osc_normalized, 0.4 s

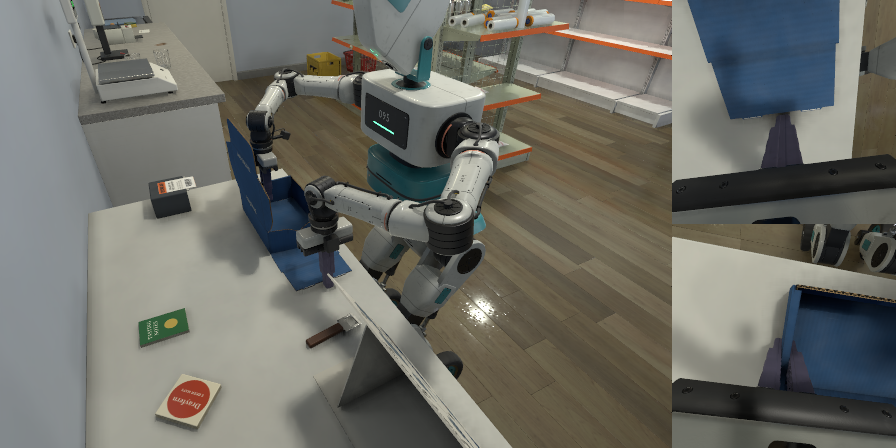R 409 -270 811, 1 -1 -100, 1 100 -1, 9. L 414 177 793, 0 7 -100, -100 0 0, 0. Base. Camera 748 871 1522, -38 -72 -58, -88 47 -1

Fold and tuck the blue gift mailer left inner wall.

[0.000, 0.000, 0.000, 0.000, 0.000, 0.000, 1.00, 0.006, -0.029, -0.002, 0.000, 0.000, 0.000, 1.00, 0.000, 0.000, 0.000]
